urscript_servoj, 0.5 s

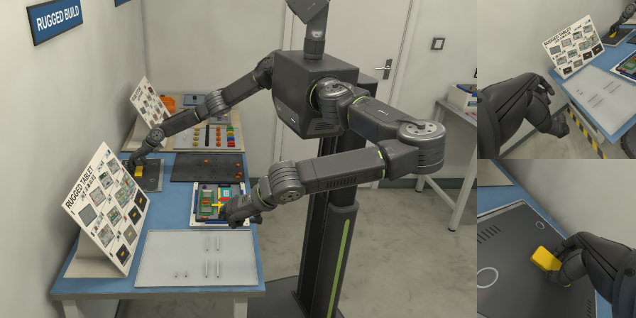R joints 41 35 -43 30 64 -27 -9, 597 -462 27, 0 0 -100, 99 -17 0, 26, tips 12 20 104, 17 58 105, 3 58 105, -11 58 102, -23 54 92. L joints 70 98 -83 112 -63 45 160, 401 374 307, -13 -28 -95, -91 42 0, 26, tips 13 -13 90, 13 -66 92, 6 -36 62, -8 -34 55, -18 -32 50. Torso joints 871. Base. Camera 661 1101 875, -29 -84 -46, -95 31 3
servoj([0.7116, 0.6145, -0.7420, 0.5244, 1.1217, -0.4718, -0.1561]) # right
rq_move(173) # right
set_thumb([0.012, 0.020, 0.104]) # right
set_index([0.017, 0.058, 0.105]) # right
set_middle([0.003, 0.058, 0.105]) # right
set_ring([-0.011, 0.058, 0.102]) # right
set_little([-0.023, 0.054, 0.092]) # right
servoj([1.2241, 1.7096, -1.4567, 1.9593, -1.0943, 0.7858, 2.7988]) # left
rq_move(174) # left
set_thumb([0.013, -0.013, 0.090]) # left
set_index([0.013, -0.066, 0.092]) # left
set_middle([0.006, -0.036, 0.062]) # left
set_ring([-0.008, -0.034, 0.055]) # left
set_little([-0.018, -0.032, 0.050]) # left
set_torso([0.871])
set_base([0.000, 0.000, 0.0000])

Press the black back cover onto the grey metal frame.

servoj([0.6827, 0.6816, -0.7607, 0.6762, 1.0274, -0.5215, 0.0073]) # right
rq_move(221) # right
set_thumb([0.016, 0.054, 0.089]) # right
set_index([0.017, 0.039, 0.099]) # right
set_middle([0.004, 0.046, 0.101]) # right
set_ring([-0.011, 0.053, 0.100]) # right
set_little([-0.023, 0.053, 0.092]) # right
servoj([1.2242, 1.7119, -1.4570, 1.9612, -1.0934, 0.7853, 2.7976]) # left
rq_move(175) # left
set_index([0.014, -0.065, 0.092]) # left
set_ring([-0.008, -0.035, 0.055]) # left
set_little([-0.018, -0.033, 0.049]) # left
set_base([0.000, 0.000, -0.0005])
